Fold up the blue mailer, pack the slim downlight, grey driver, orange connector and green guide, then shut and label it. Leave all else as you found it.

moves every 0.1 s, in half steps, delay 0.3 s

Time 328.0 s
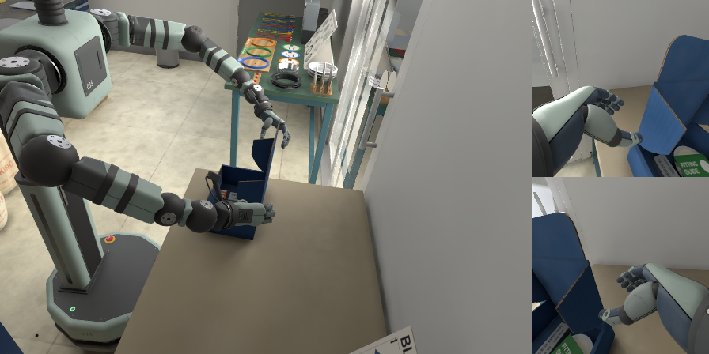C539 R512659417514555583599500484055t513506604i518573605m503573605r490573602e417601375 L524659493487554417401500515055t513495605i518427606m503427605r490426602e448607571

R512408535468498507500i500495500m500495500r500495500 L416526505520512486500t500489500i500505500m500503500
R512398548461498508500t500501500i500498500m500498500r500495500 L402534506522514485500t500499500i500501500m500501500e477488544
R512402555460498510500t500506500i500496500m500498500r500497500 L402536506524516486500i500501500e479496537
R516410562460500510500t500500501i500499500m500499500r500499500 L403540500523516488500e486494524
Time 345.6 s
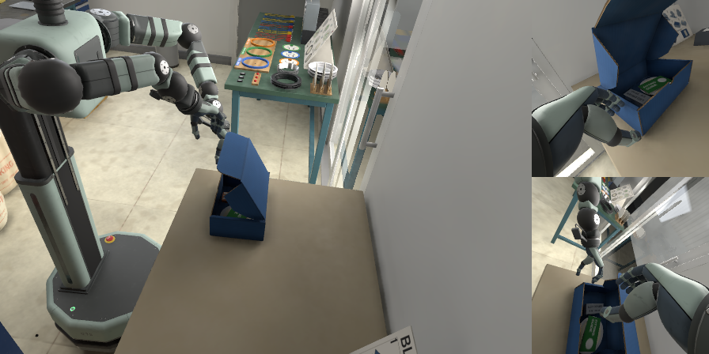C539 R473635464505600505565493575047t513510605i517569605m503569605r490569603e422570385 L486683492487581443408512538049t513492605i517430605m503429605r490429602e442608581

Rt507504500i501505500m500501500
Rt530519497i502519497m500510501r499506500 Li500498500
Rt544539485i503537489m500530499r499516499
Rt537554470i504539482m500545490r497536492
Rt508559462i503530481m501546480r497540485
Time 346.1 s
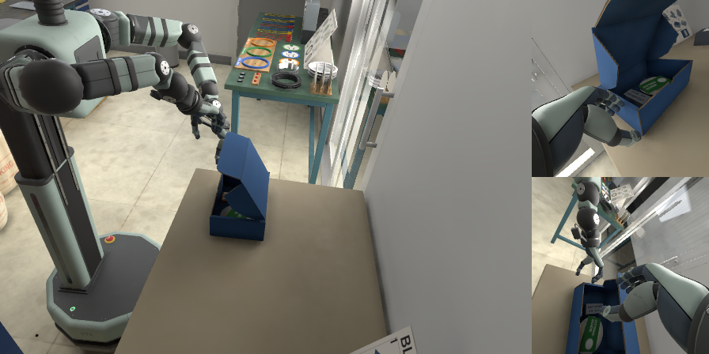C539 R474635464505600505565493575047t517512605i518572605m503570606r490569603e422570385 L486683492487581443408512538049t513492605i517430605m503429605r490429602e442608581

Rt489544470m501530481r497529485
Rt486524483i501508493m500512490r499513491
Rt491507496i501504496m500504495r499508492
Rt496502500i500502498m500502498r499506494 Lt500501500r500499500
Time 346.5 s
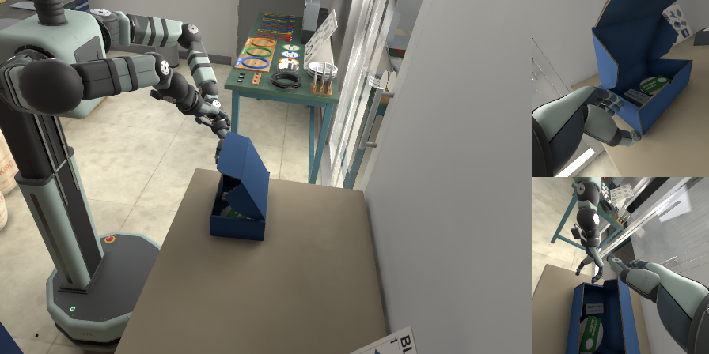C539 R474635464505600505565493575033t560573572i522615587m503621593r486609593e422570385 L486683492487581443408512538050t513492605i518429605m503429605r490429602e442608581

L509492508502502501500t500504500i500494500m500496500r500496500
Rr500502498 L522482517504506500500t500508500i500489500m500493500r500492500
L550482526511512501500t500510500i500487500m500490500r500490500
L572492527515518502500t500511500i500490500m500489500r500489500
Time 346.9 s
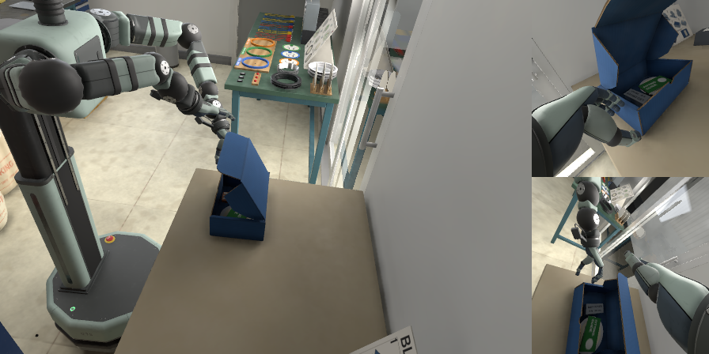C539 R474635464505600505565493575026t548587563i522620582m504629586r485621583e422570385 L486683492487581443408512538050t513492605i518429605m503429605r490429602e442608581

L589498525520522502500t500511499i500493499m500489500r500489500
L592502525521524500500t500508499i500496499m500491500r500492500
L588504511518520501500
L580508493512514500500
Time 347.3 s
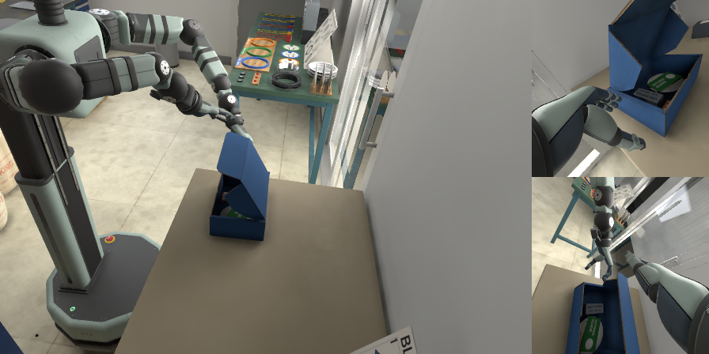C539 R474635464505600505565493575026t547587563i522621581m504629585r485622582e422570385 L498681498481585451412507548076t512504605i518414605m503417606r490416603e445604578

L562512468507506499500
L541514452503502499500
R497508501500498500500 L519514442
R499522502 L502510444
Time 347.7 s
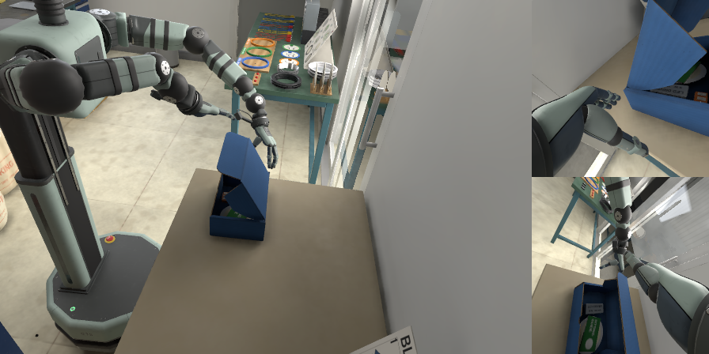C539 R474636464505600505565493575026t547587563i522621581m504629585r485622582e422570385 L516683499474590464420501559081t513510603i518411604m503410606r490410602e452605560

R502532504500498500500e515526502 L491506451
R503534502500496500500 L488504465
R503534502 L486502480
R502534501500496500500 L483500493
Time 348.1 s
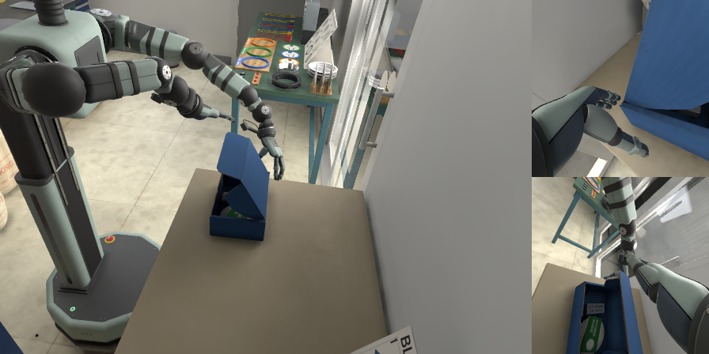C539 R474638464505600505565493576026t547587563i522621581m504629585r485622582e422571385 L520686487474590465420500560081t513510603i518411604m503410606r490410602e453612544

R501526503 L486496501
hold
hold
hold
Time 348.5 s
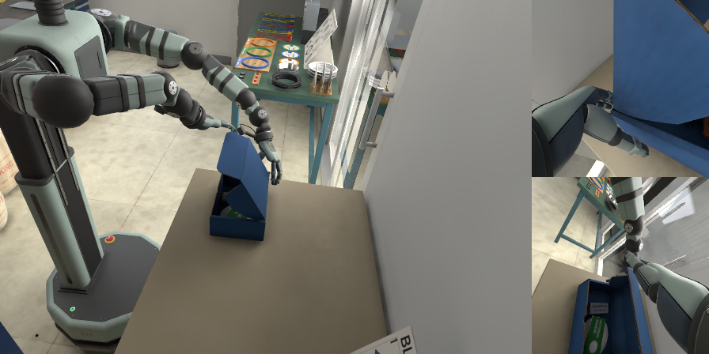C539 R475646464504600505563493578026t547587563i522621581m504629585r485622582e425576385 L517687483474590465420500560081t513510603i518411604m503410606r490410602e453611543

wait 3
R496498502
hold
hold
R497500501
R495510502502500501500
R489520503502502504500
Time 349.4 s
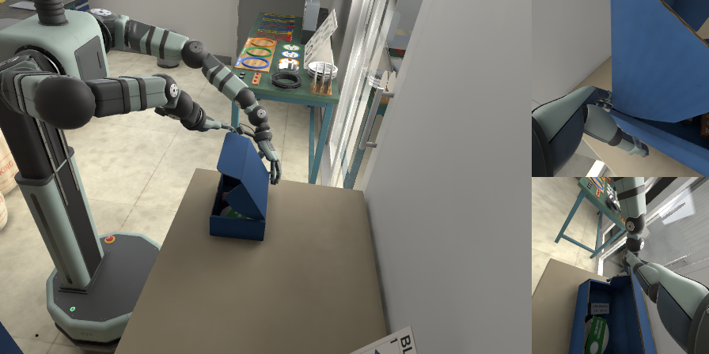C539 R475646464504600505562493578026t547587563i522621581m504629585r485622582e425577385 L517687483474590464420501560081t513510603i518411604m503410606r490410602e453611544

R485524503504504505500
R485526503
R481536501503500495500 L496498502
R478546499502496488500
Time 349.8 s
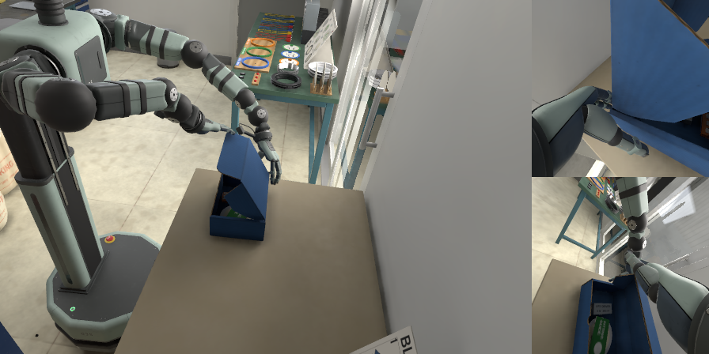C539 R474650465502600507563493577026t547587563i522621581m504629585r485622582e425579385 L517687483474590464420501560081t513510603i518411604m503410606r490410602e453611544

R474550497502494480500
R473550499500494479500
R475552500500494479500
R479554500500496479500m499498502e492558486
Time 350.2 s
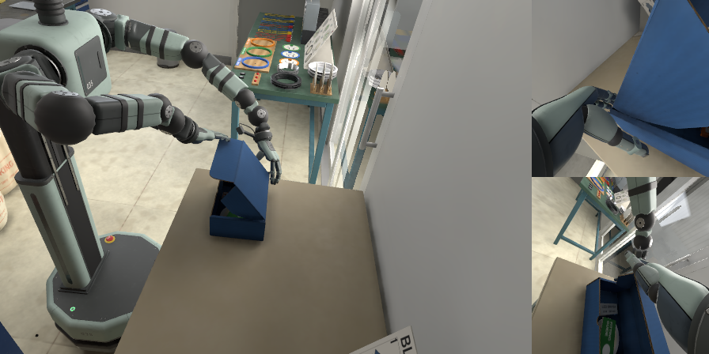C539 R470657465508599509562488578026t547587563i522621581m504630585r485622582e425583383 L517687483474590464420501560081t513510603i518411604m503410606r490410602e453611544

R481556501497496480500e491562488
R484554500497496480500e491558492
R491542500496496482500
R498534496495496485500m499498502
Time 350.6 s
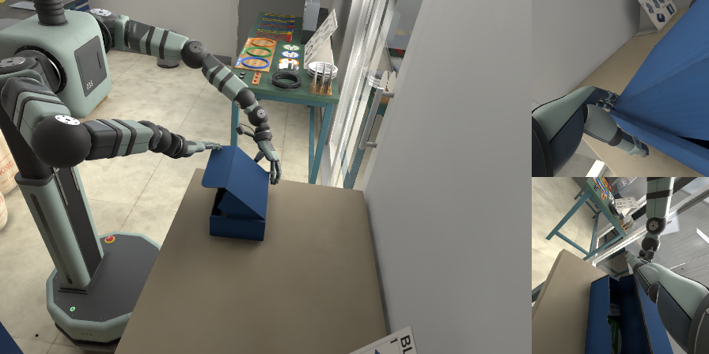C539 R466668465522597510556479580026t547587563i522621581m504629585r485622582e422593379 L517687483474590464420501560081t513510603i518411604m503410606r490410602e453611544

R504524498495496488500
R506518497494498490500m499498503
R506516497493498492500
R506516497493498492500
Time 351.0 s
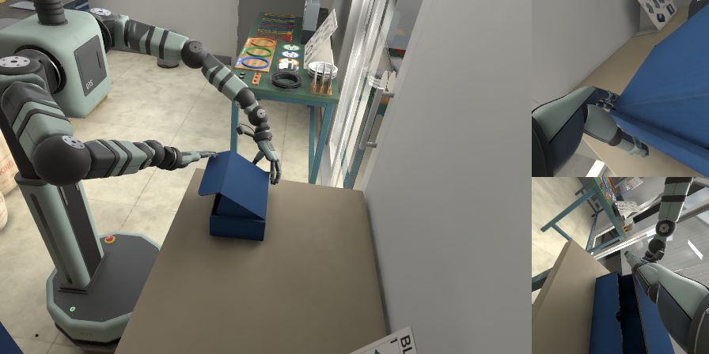C539 R466677464534594508551475582026t547587563i522621581m504629585r485622582e421603378 L517687483474590464420501560081t513510603i518411604m503410606r490410602e453611544

R508516498493498492500
R510516499495500493500m499498502
R512514500496500495500
R513512498498500496500
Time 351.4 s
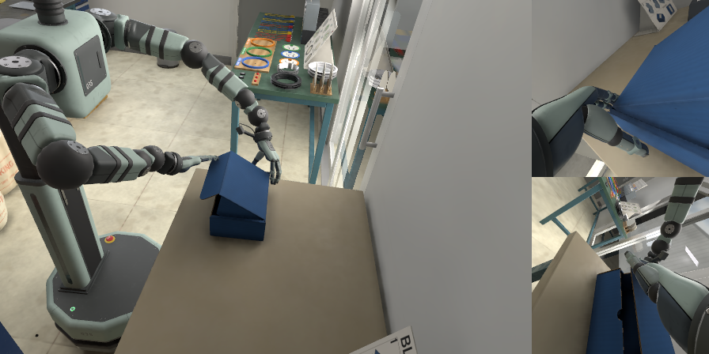C539 R467680463540592505548475584026t547587563i522621581m504630585r486622581e421606379 L517687483474590464420501560081t513510603i518411604m503410606r490410602e453611544

R513512498497500498500m499497503r499499501
R513512498497500498500
R509508500
Rr498499502
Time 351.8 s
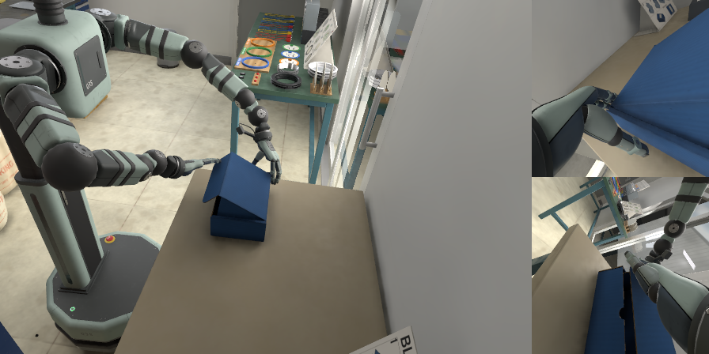C539 R470683463544590503546475585025t547587563i522621581m504629586r486623581e422608380 L517687483474590464420501560081t513510603i518410604m503410606r490410602e453611544

Rr497498502
Rr497498503 Li501502501
hold
R503502502501504503500m500499501r497498502 Li501503501
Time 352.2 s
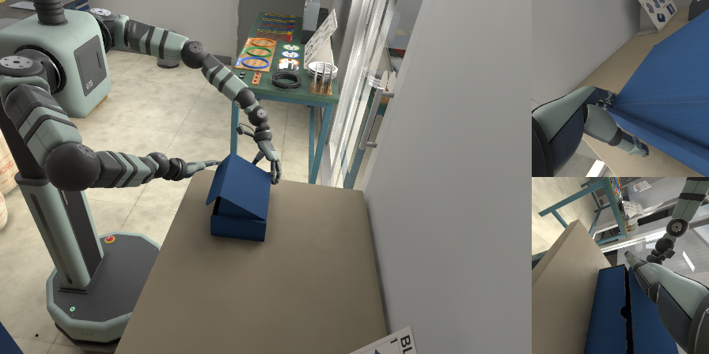C539 R471684462545589503545475586025t547587563i522621581m504628587r487623581e423609381 L517687483474590464420501559081t513510603i517409604m503410606r490410602e453611544

R508504502502504505500m500500501
R510504503502506508500m500501500r496498502
R511502504504506509500m500501499
R512502502505506507500m500502498 Li501504502
